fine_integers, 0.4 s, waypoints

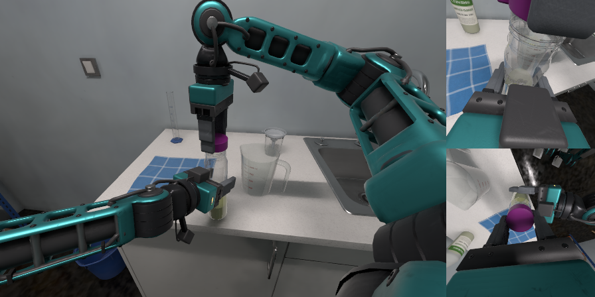R 397 -254 256, 2 0 -100, -50 87 0, 51. L 401 -271 138, 32 -89 -33, -94 -34 -1, 58. Camera 111 -56 440, 68 -53 -51, -62 -79 0
39675,-25386,25636,-8059,30201,12,5115,40075,-27117,13833,17450,-12331,12364,5843

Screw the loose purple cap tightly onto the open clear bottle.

39622,-25215,25195,-8139,30316,22,4157,40295,-27067,13989,17573,-12309,12250,4864
